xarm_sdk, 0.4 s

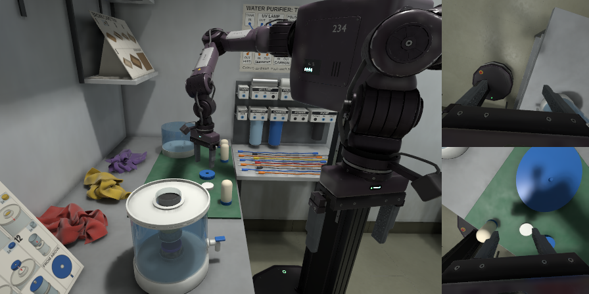R 329 -305 919, 0 0 -100, 29 -96 0, 65. L 382 299 1047, 0 0 -100, 94 -33 0, 110. Base. Camera 726 469 1322, -48 -80 -36, -86 50 3
right.set_servo_cartesian([329.0, -304.8, 919.2, -180.0, 0.2, 17.0])
right.set_gripper_position(504)
left.set_servo_cartesian([382.5, 298.5, 1047.5, -179.8, 0.3, 70.5])
left.set_gripper_position(850)
base.move(0.0, 0.0, 0.0)

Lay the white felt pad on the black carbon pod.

right.set_servo_cartesian([289.6, -351.8, 854.7, -180.1, 0.3, 16.9])
left.set_servo_cartesian([382.6, 298.5, 1047.9, -179.8, 0.3, 70.5])
base.move(0.1, 0.0, 0.0)
